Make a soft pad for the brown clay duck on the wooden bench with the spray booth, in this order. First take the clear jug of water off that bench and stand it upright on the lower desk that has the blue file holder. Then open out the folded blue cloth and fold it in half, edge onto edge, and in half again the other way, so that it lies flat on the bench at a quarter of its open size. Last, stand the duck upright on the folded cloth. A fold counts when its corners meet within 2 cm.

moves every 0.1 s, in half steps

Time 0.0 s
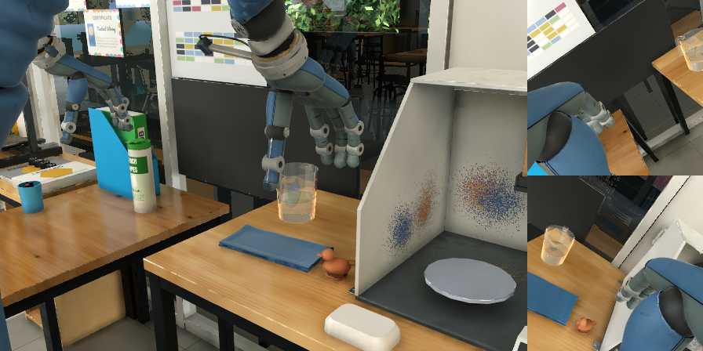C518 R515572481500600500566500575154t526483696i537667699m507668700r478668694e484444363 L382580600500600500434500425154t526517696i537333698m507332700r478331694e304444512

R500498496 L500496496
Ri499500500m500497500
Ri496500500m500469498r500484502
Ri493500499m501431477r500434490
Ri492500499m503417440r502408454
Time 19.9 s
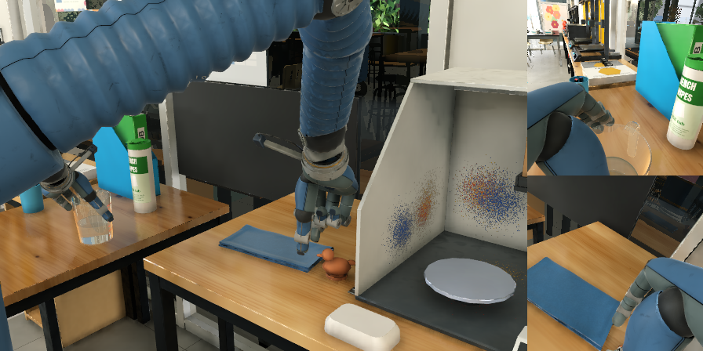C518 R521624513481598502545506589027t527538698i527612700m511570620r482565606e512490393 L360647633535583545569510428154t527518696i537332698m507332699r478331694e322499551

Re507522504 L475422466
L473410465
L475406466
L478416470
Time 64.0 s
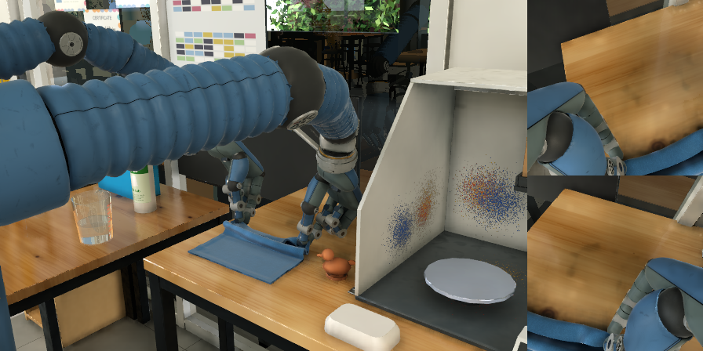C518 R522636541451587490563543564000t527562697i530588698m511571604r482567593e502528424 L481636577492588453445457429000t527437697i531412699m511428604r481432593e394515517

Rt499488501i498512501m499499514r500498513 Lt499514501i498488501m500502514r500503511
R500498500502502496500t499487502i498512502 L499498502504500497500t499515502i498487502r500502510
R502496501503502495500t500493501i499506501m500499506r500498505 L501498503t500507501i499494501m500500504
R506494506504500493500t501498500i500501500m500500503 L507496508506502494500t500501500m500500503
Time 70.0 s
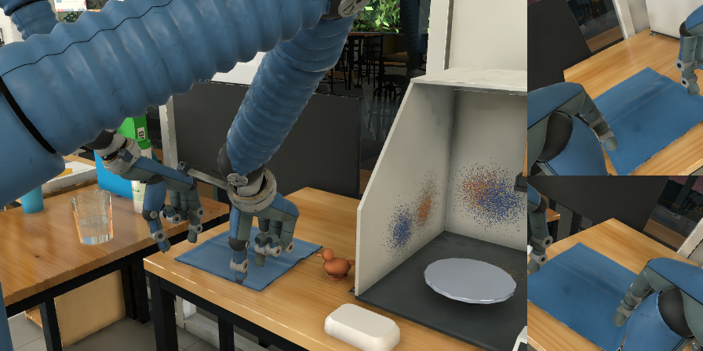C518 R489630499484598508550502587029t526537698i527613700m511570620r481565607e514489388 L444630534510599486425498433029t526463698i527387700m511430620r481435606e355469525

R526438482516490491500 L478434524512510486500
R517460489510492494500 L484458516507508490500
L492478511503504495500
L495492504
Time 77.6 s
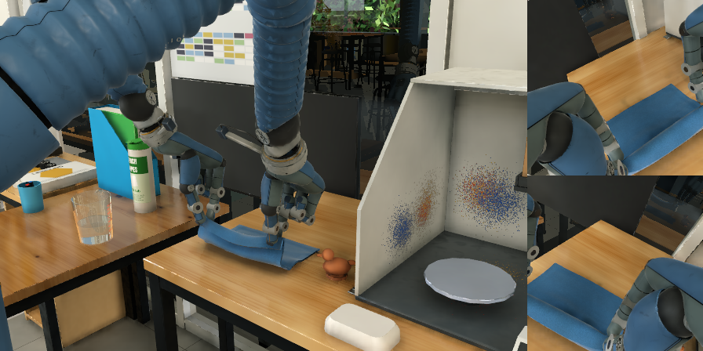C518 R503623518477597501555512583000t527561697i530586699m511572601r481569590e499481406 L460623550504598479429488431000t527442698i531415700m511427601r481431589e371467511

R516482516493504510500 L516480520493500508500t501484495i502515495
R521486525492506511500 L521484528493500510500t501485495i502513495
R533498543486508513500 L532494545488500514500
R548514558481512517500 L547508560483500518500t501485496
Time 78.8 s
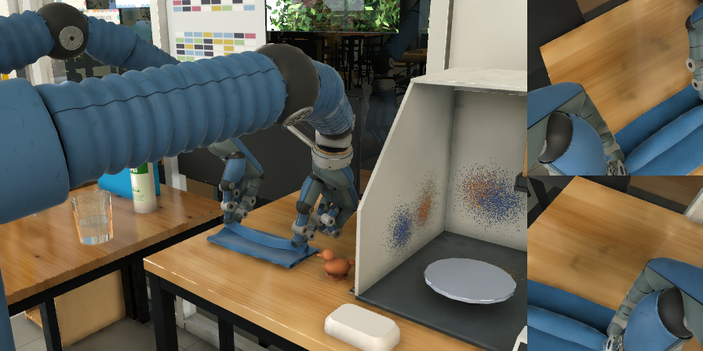C518 R518636536452586481559547565000t527561697i531586699m511572602r481569590e500526426 L476634570478587456436453439000t527442698i531416700m511428602r481432590e396512513

R500502500t500491500i498512501m499498514r501495512 Lt499506499i497485500m500504514r500502511
Rt500488501i498515501m499500509r500497512 L498500499501498498500t499510500i497484500m500501513r500500510
R499496497t500488501i498514501m500500505r500499508 Lt500512501i498484501m500502506r500501508
R500494500502502496500t500495501i499505501m500500504 Lt500505501i499494501m500500504
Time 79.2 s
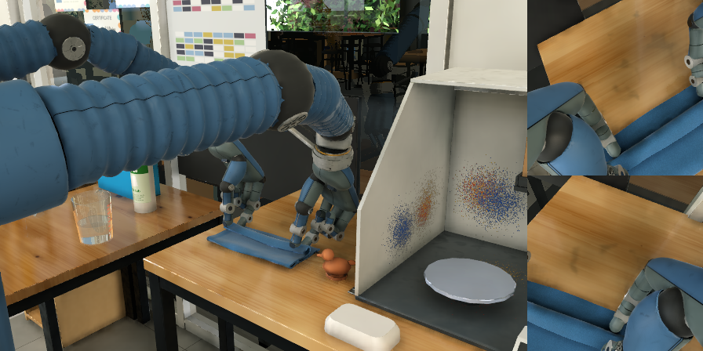C518 R518636537452586481559548565007t527551698i529599700m511570614r482564604e499528427 L476636571478587455436453439007t526449698i529401700m511430617r481434603e396515514

R503490506503504495500 L499496502501500498500t500501500i500499500m500499503
R508486511502504492500i500499500m500500504 L502492505502500496500i500502500
R512478516503506490500m500501503 L507484513506500494500
R511470517502506488500t500499500i500501500 L511478517507500492500t500503500i500498500
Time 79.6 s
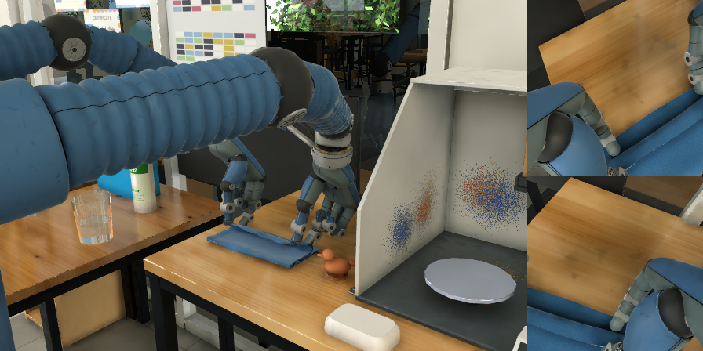C518 R520635539454587483562545564011t527548698i529601700m511569619r481565606e498526427 L477636572479587456436454439011t527451698i528399700m511430620r481435606e396515514

R509460512501506489500t500491500i499509500 L511472517507500492500t500511500i499489500
R502450505501504489500t500489500i499511500 L508466514506500494500t500511500
R493446492504500493500 L503456504506500494500
R484442480507496492500i499504500 L494446494
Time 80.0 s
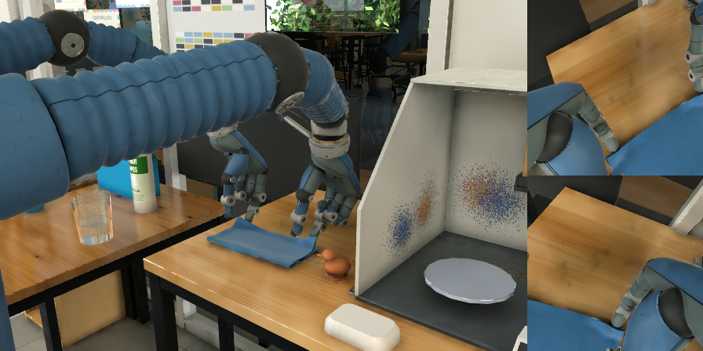C518 R521629541459590485566541563027t527538698i528611700m511570620r481565606e498520427 L479632575482589459434458438027t526462698i528388700m511430620r481435606e395512514

R479448463512490491500e532444454 L485442482507502492500e500452484
R474456452517484486500e541438433 L473446474510502490500
R472468444522480485500e541436429 L459456466513504484500
R468476442522476485500e535442428 L450468462517504482500
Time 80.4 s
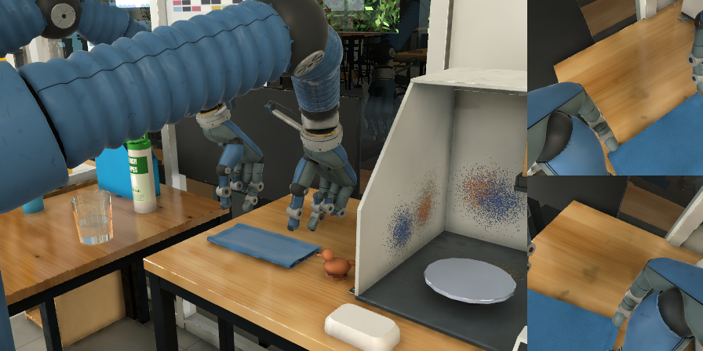C518 R519623535466593490564531570028t527537698i527612700m511570620r481565606e504506417 L477624572487592463431465436028t526463698i528388700m511430620r481435606e394497510

R467482443524476486500e526446435 L443474458519506478500
R464484441525474484500e520446438 L435480453521508475500
R464484437526472482500e509438446 L428482447522510471500
R464486441523474483500e496440461 L434484450521508475500
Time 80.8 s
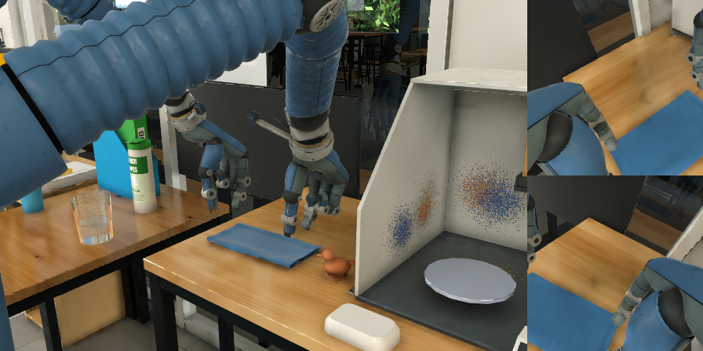C518 R515621527476597500556514582028t527537698i527612700m511570620r481565606e506492406 L469621567498597476425482436028t526463698i528388700m511430620r481435606e381477511

R468488451518478487500e488452480 L446486457516506479500
R473492462512484491500e489470492 L459488466510506485500
R480496466509488491500e495484493 L466494475507506488500
R479498468508488493500e505496487 L470494477507506488500
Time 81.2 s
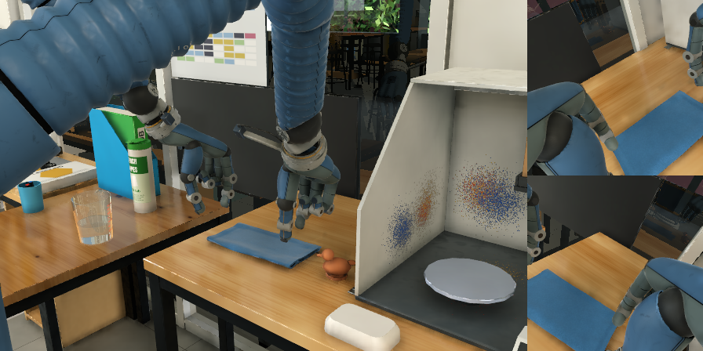C518 R512619521483598507547502588028t527537698i527612700m511570620r481565606e501481403 L462619561508599485422497437028t526463698i528388700m511430620r481435606e363471521

R476500464508488493500e535520460 L470494477507506488500
R477496467510488494500 L472492476507504488500
R482498470 L478492481
hold
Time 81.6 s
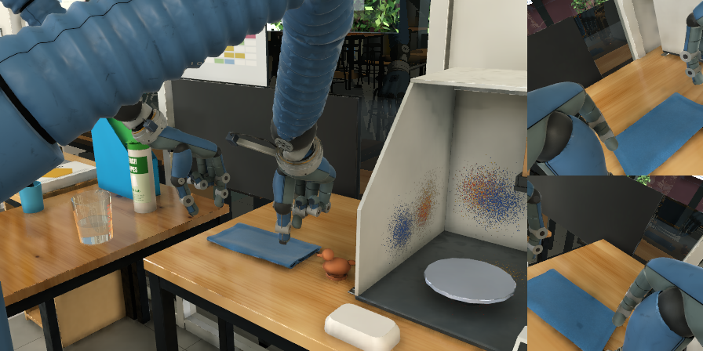C518 R511618518487599511543496590028t527537698i527612700m511570620r481565606e510486392 L459619559514598490421505439028t526463698i528388700m511430620r481435606e350472530

L494498494498502499500
hold
hold
hold
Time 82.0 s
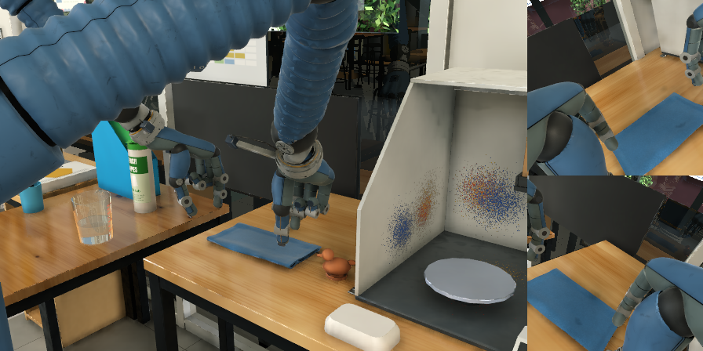C518 R510619517486598512542495591028t527537698i527612700m511570620r481565606e510486392 L458619558515598490421505439028t526463698i528388700m511430620r481435606e349473531

hold
hold
R497500494 L499496497
R497500494
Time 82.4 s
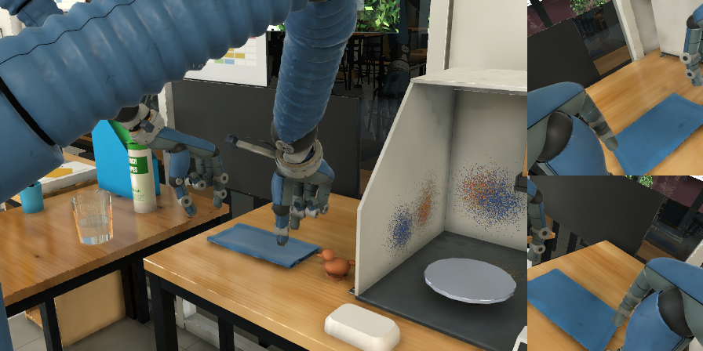C518 R510619517486598512541495591028t527537698i527612700m511570620r481565606e510486392 L458619558515598489421505439028t526463698i528388700m511430620r481435606e349473531

L499496497
hold
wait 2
R497496494t500501500i500499500 L501496498t500498500i500502500
R491488484t500492500i499507500 L510498494502506501500t500497500i500503500
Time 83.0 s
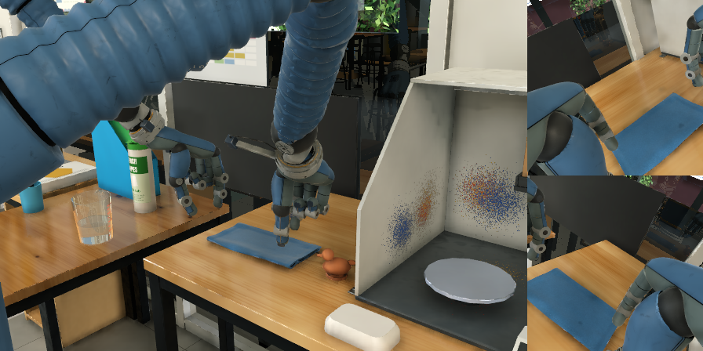C518 R510619516486598512541495591028t527538698i527612700m511570620r481565606e510486392 L458619557515598489421505439028t526463698i528388700m511430620r481435606e349473531

R481476467498498499500t500490500i499509500 L522500489504512502500t501490498i501510498m500500496r500500498
R470458443 L540504481506524501500t500498499i500504499m499500499r500500501
R463444418496496498500 L558506473510534503500t500492499i501508498m500500497r500500498
R470446392495494497500e486434433 L570506468511542504500t499502501i499497501m500500502r500500501
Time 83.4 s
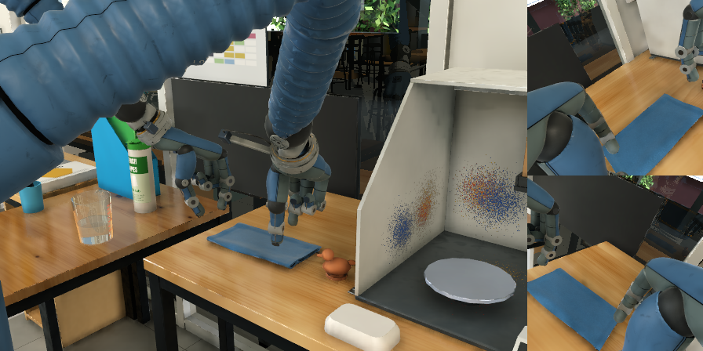C518 R507614510487598512541495591042t526528698i527621700m511570620r481565606e512482384 L463620556512599490415505448018t527456697i528396699m511430618r481435606e353474530

R483454377e480430428 L579506463511546504500t500499500i500501500m500500501r500500499
R499468363491494500500e477430426 L581506464512548502500t500503501i499496501m500500502r500500502
R510476357491494500500e472430426 L582508463512548502500
R518482355490492501500e463426430 L581508464513548500500
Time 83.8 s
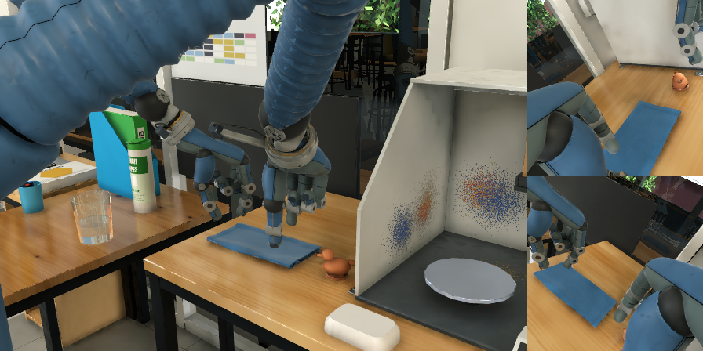C518 R506607491489599511538494592042t527528698i527621700m511570620r481565606e512475366 L475621550507600493404504472020t527457698i528393700m511430619r481435606e362480528

R520482354488492500500e454420438 L581508464513548500500
R520482354488492500500e443414451 L579508463512548500500
R520482358489494499500e432408465 L581508464512548500500
R515484376e427408488 L581508464511548501500
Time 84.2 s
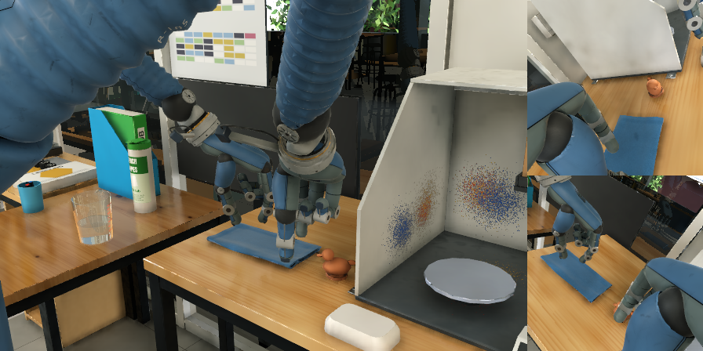C518 R511603469490599508535496594042t526528698i527621700m511570620r481565606e509468348 L488623545503600498400503498020t527457698i528393700m511430619r481435607e371488527

R512488399491496500500e430416512 L578508465512546500500
R507494433e441430536 L578508465512546500500
R503498461e455446553 L578510465512546500500
Re467458561 L575516466512548500500
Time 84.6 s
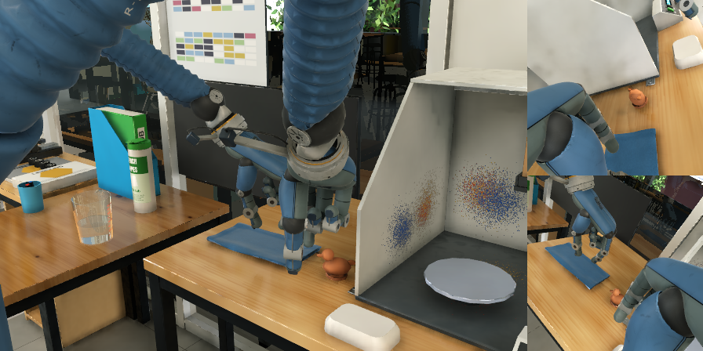C518 R513602456490599507533497594042t526528698i527621700m511570620r481565606e503461342 L500625540501600503403500524020t527457698i528393700m511430619r481435607e381499524

Re476470557 L569524465512548502500
R497500496494500499500e484478550 L557538467513546500500
L542548468512542500500
L528554474509532500500
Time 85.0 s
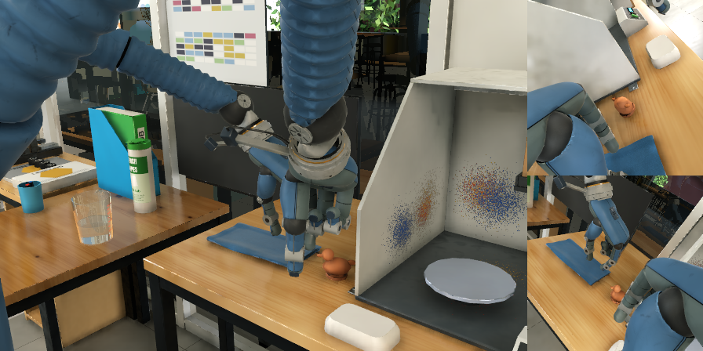C518 R513602456490599504533500594042t526528698i527621700m511570620r481565606e500458345 L511630535500600509412496548020t527457698i528393700m511430619r481435607e392514519

L515554481505522498500
L507546490504512497500
L501536494t500495500i500504500
L496520498
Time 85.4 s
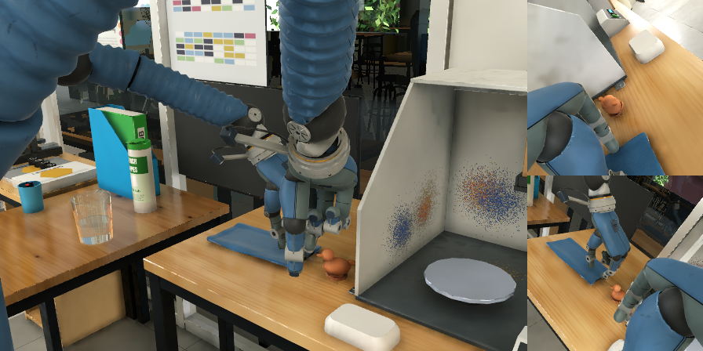C518 R513602455490599503533500594042t526528698i527621700m511570620r481565606e500457346 L513638533501599511418495557019t527456698i528393700m511430619r481435607e396524517

L494510499t500495500i501505500
L489504503t500495500i501505500
L488504505
L485504508t501491498i501509498m500500498r500500498
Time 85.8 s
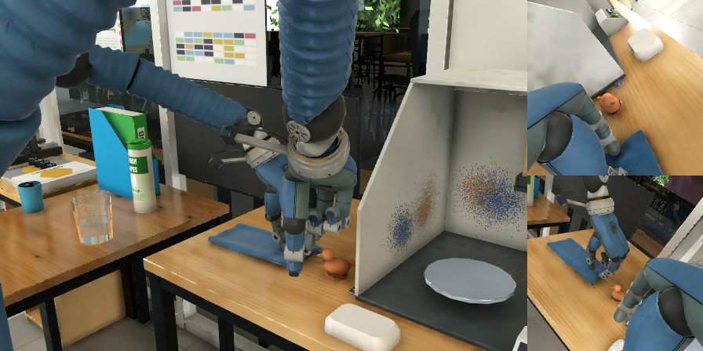C518 R513602455490599503533500594042t526528698i527621700m511570620r481565606e500457346 L513639534502599511418495557011t527451698i529399700m511430619r481435607e395524517

L485504508t501481495i502518495m500501495r500500495
L482504508t502480494i503519494m500501495
L485500506t501489497i502509497m500500495r500500495
L486500504t500495499i500504499m500500495r500500495
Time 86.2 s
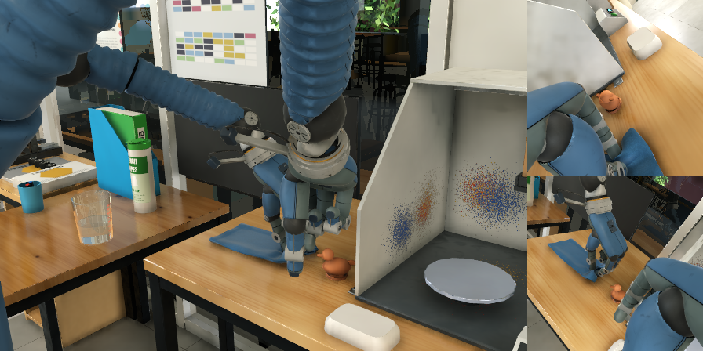C518 R513602456490599503533500594042t526528698i527621700m511570620r481565606e500457346 L512640535502599511418495557000t527440696i530410697m511431614r482435602e394524518

L486500504t500498500i500502500m500500495r500499495
Lt499500500i500500501m500500495r500499496
Lt500501501i500499501m500500495r500499496
Lt500502501m500500496r500499496
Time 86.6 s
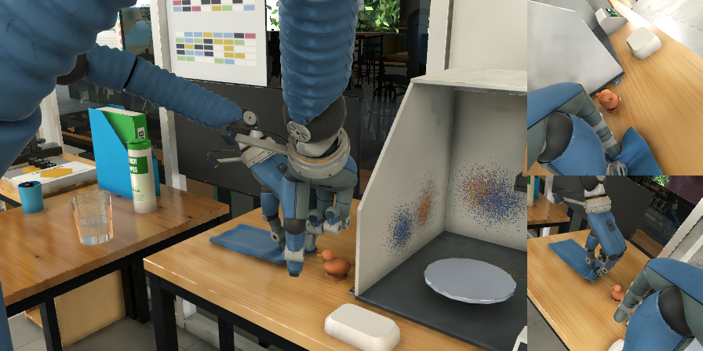C518 R513602455490599503533500594042t526528698i527621700m511570620r481565606e500457346 L511639536502599511418495557000t527441696i530408699m511430607r481434595e393523519

Lt500502501i500499501m500499499r500499499
Lt500502501m500499502r500500502
Li499499501m500500505r500501504
Lm500501506r500501505
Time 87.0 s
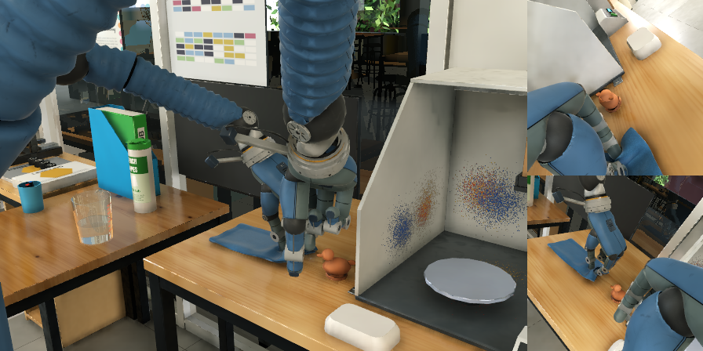C518 R513602455490599503533500594042t526528698i527621700m511570620r481565606e500457346 L511639536502599511418495557000t527442697i530407700m511430608r481434596e393523519

Lm499500505r500501505
R496496503 Li500499500m499500504r500501504
R495496504 Lm500500504r500501503
Lr500500503
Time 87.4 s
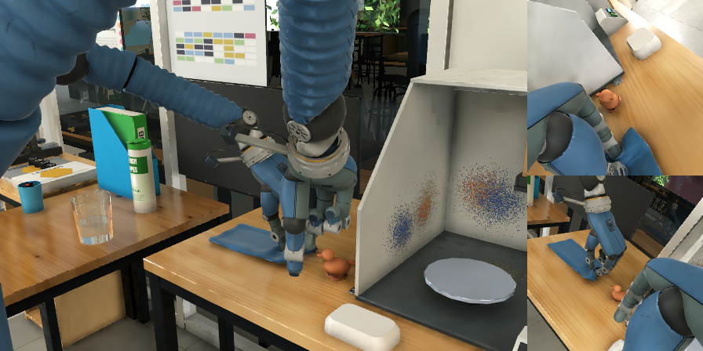C518 R513602456490599503533500594042t526528698i527621700m511570620r481565606e500457347 L511639536502599511418495557000t527443697i530407699m511430614r482435601e393523519

Lm500500502
Lm500500502r500500502
hold
hold
Lt500497499i500503499
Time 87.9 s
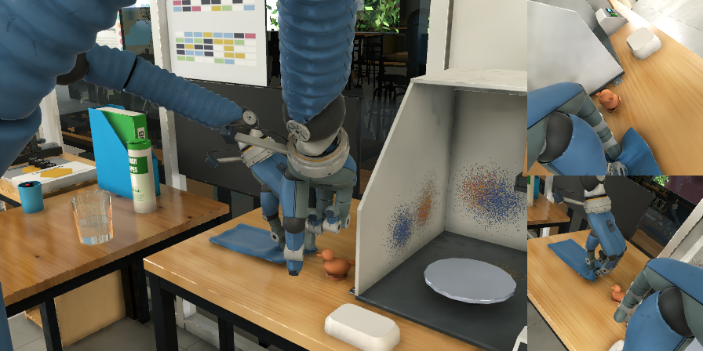C518 R513602456490599503533500594042t526528698i527621700m511570620r481565606e500457347 L511639536502599511418495557000t527442697i530407699m511430617r482435604e393523519

Lt501488497i502512497m500500497r500500497
Lt502478493i503521493m500500495r500500495
Lt503475491i505524491m500500495
L493500501t502475491i504524491m500500495r500499495
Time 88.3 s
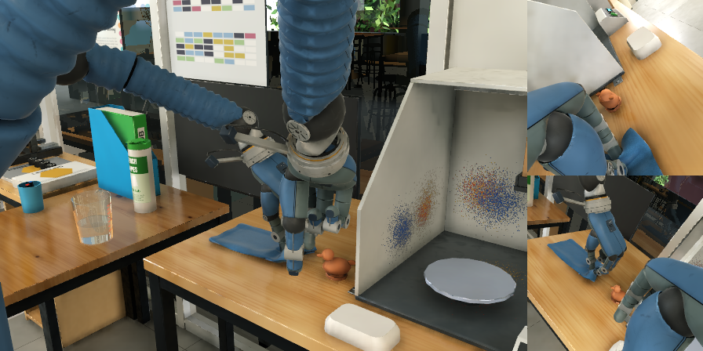C518 R513602456490599503533500594042t526528698i527621700m511570620r481565606e500457347 L511639536502599511418495556000t527439697i531411699m511430612r482435599e393523519

L490494501i504524490m500500495r500499496
L484486505t502475491m500500495r500499496
L478474511m500500495r500499496
L474464515m500500495r500499496
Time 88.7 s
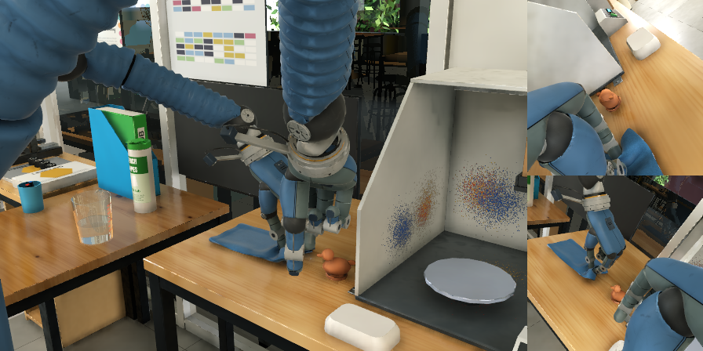C518 R513602456490599503533500594042t526528698i527621700m511570620r481565606e500457347 L509638537502599512418495556000t527439697i530411699m511430605r481433593e392521520

L473454520t503474491m500499496r500499497
L474452518m500498497r500498498
L476460514i504525490r500498498
L483470511
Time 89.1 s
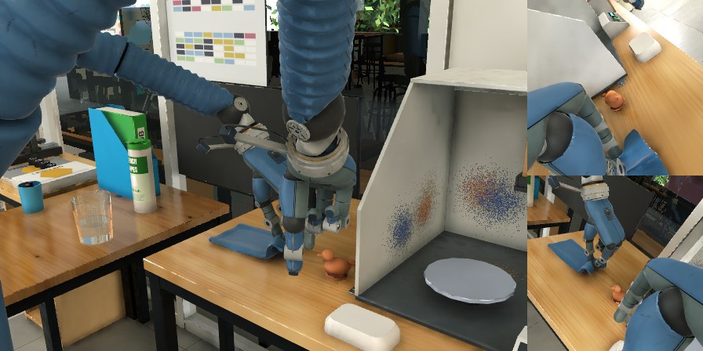C518 R513602456490599503533500594042t526528698i527621700m511570620r481565606e500457347 L506631540503599512418495556000t527439697i530411699m511428601r481431590e389515523

L488482505
hold
hold
hold
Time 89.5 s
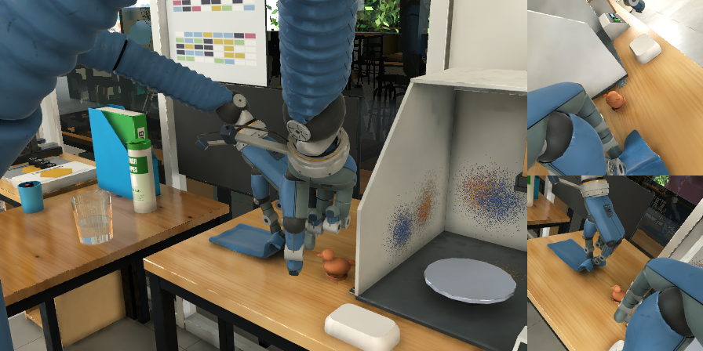C518 R513602456490599503533500594042t526528698i527621700m511570620r481565606e500457347 L505630540502599511418495557000t527439697i530410699m511428601r481431590e388514523

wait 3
L494496499
L493496501
hold
L493496501
hold
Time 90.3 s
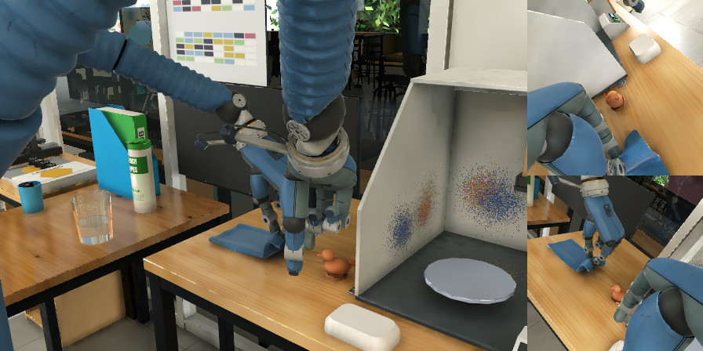C518 R513602456490599503533500594042t526528698i527621700m511570620r481565606e500457347 L505630540502599511418495557000t527439697i530410699m511428601r481431590e388513523

hold
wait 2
L490488506497500496500
L481476510495500493500
L467458523488500484500
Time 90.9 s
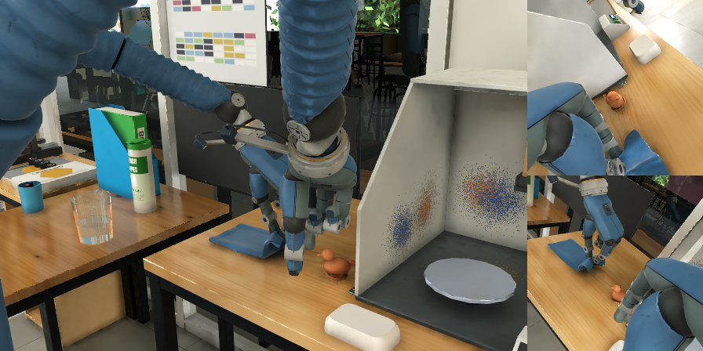C518 R513602456490599503533500594042t526528698i527621700m511570620r481565606e500457347 L504629541503599511418496557000t527438697i530410699m511428601r481431590e386513524

L450442534483500477500
L434442546478500470500
L422448555475500466500
L416472561472500464500
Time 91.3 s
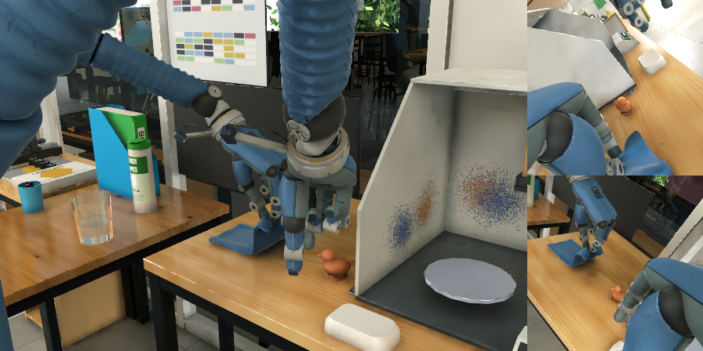C518 R513602456490599503533500594042t526528698i527621700m511570620r481565606e500457347 L497621546517599503418512556000t526438697i530410699m511428601r481431590e370510537

L413498564472500464500
L413528564472502464500i505527489
L415550563472502464500
L423564558473500465500
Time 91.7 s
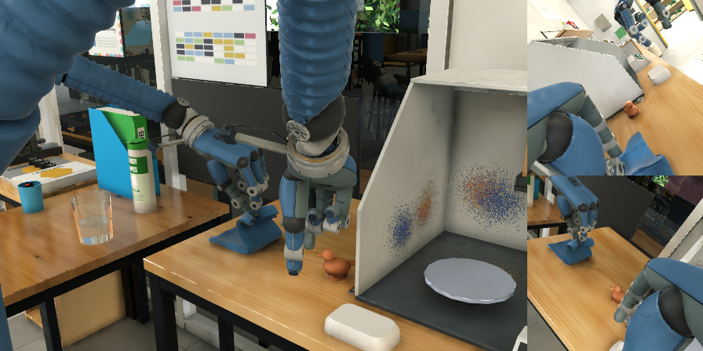C518 R513602456490599504533500594042t526528698i527621700m511570620r481565606e500457346 L486622555535593490423535554000t526437697i530409700m511428601r481431590e349524550

L431570551474500468500t503476491i504527489
R496498498 L445562538479498472500t502485494i502518493m500500503r500502504
L460548528484498480500t501502499i500502498m500501507r500504510
L476528514t501514501i499490500m500504513r500502510
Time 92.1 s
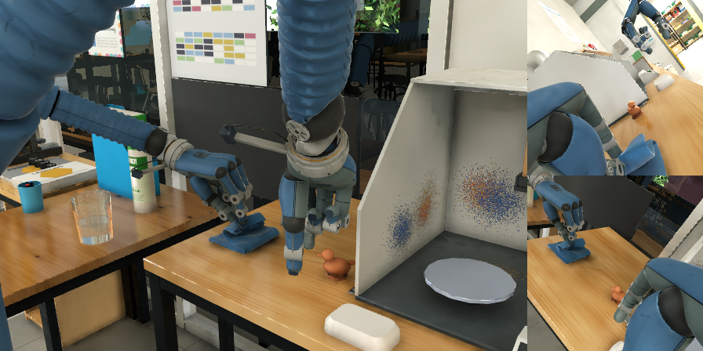C518 R513602456490599503533500594042t526528698i527621700m511570620r481565606e500457346 L478631561548586480429551549000t526437696i530409700m511428603r482433592e339543553

L487514507t501515502i499488501m499502513r500501509
Lt500513502i498489501r500501508
Lt500505500i499496500
R498498499 L496498500t500501500i499500500m500499503
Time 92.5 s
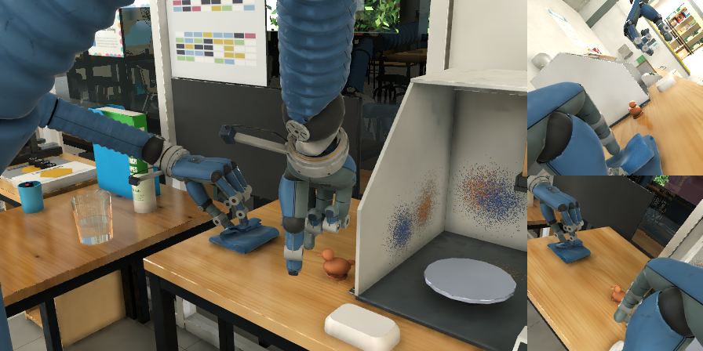C518 R513602456490599503533500594042t526528698i527621700m511570620r481565606e500457346 L476634562551583477431555547014t526454698i528397700m510430618r482435606e338547553

L493494501t500499500i500501500
L487490507
L479486514t500499500
L468478521502500501500
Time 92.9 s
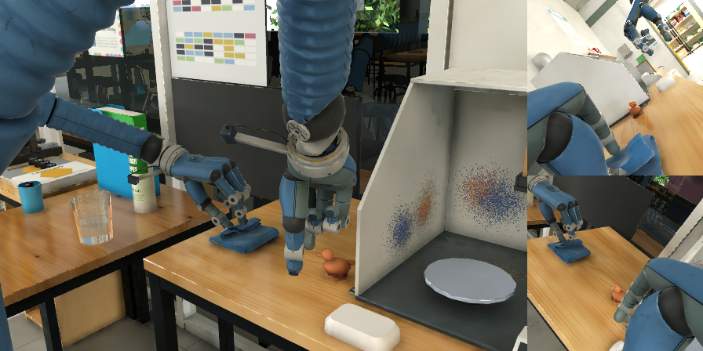C518 R513602456490599503533500594042t526528698i527621700m511570620r481565606e500457347 L475633563551583478431555547013t526453698i528398700m511430620r482435607e337546553

L461468526503498504500t500504500i499496500
L457452529506492510500t500510500i499490500
L457436529509488516500t500509500i499491500
L454424530513482523500
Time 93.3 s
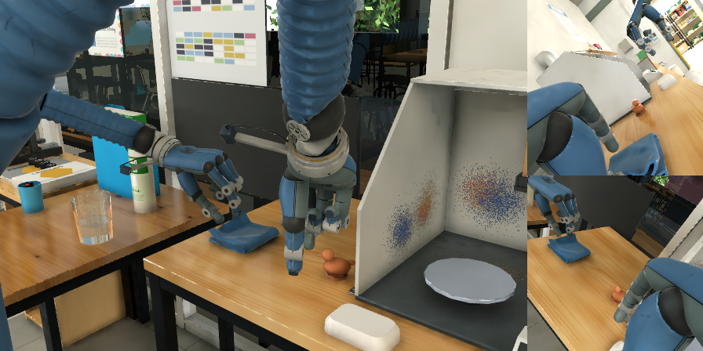C518 R513602456490599503533500594042t526528698i527621700m511570620r481565606e500457347 L469628568548586481427551546025t526461698i528390700m511429620r482435607e330539555

L451416528515478526500
L439420528514474528500e464356494
L428428527513470530500e462354486
L414440528511466531500e461358479
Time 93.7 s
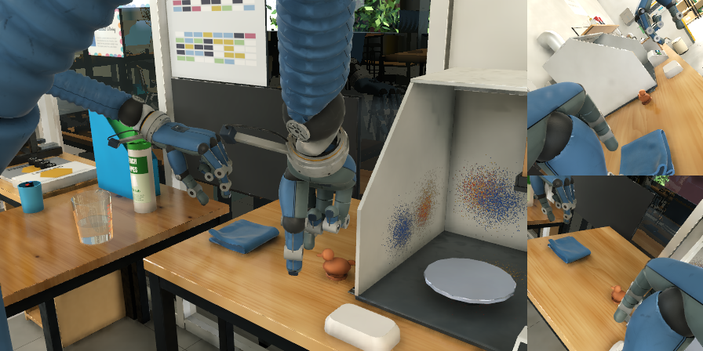C518 R513602456490599503533500594042t526528698i527621700m511570620r481565606e500457347 L462618572539592492417538540027t526462698i528388700m511429620r482435607e322517556

L405450528509462530500e465362472
L401458528508462527500e473368465
L404464525506464526500
L418472521506470522500
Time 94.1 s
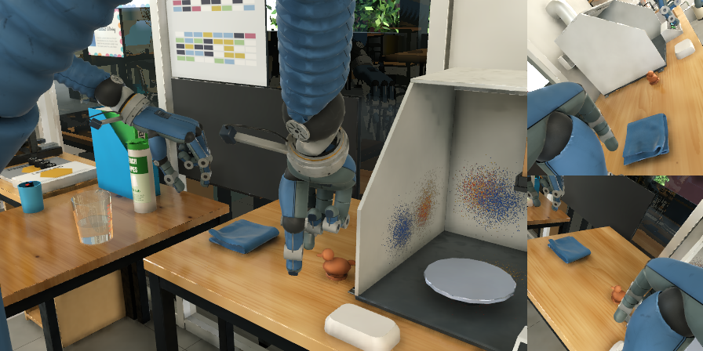C518 R513602456490599503533500594042t526528698i527621700m511570620r481565606e500457347 L446610578524597505405523521027t526462698i528388700m511430620r482435607e313496551

L439478517504478518500
L460486510504486514500
hold
hold
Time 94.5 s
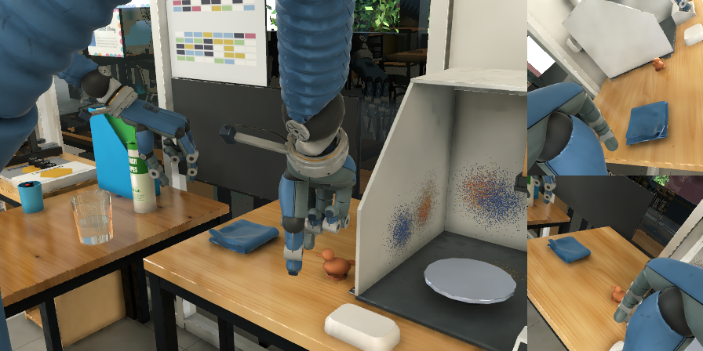C518 R513602456490599503533500594042t526528698i527621700m511570620r481565606e500457347 L437608580517598509402516511027t526462698i528388700m511430620r482435607e312486547

hold
hold
hold
hold
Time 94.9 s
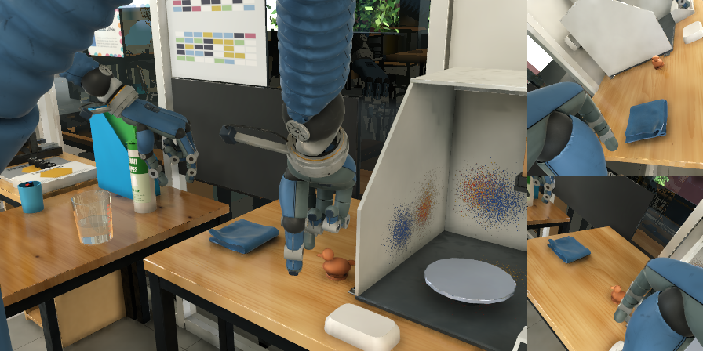C518 R513602456490599503533500594042t526528698i527621700m511570620r481565606e500457347 L437608581515598509402514511027t526462698i528388700m511429620r482435607e313484546

hold
L502496496
L505496496
hold
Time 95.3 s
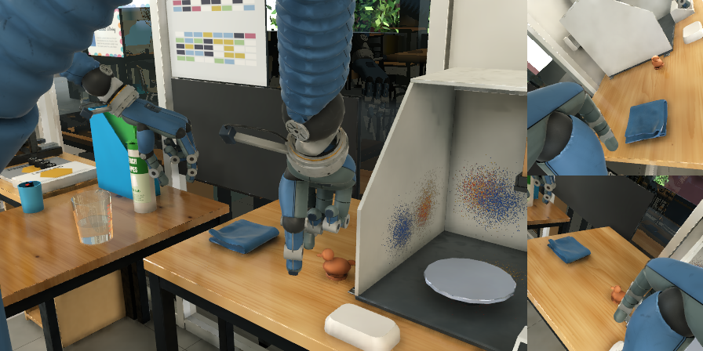C518 R513602456490599503533500594042t526528698i527621700m511570620r481565606e500457347 L438608580515598509402514511027t526462698i528388700m511429620r482435607e314484546

hold
hold
hold
L501500498498496499500
L505504498496488500500
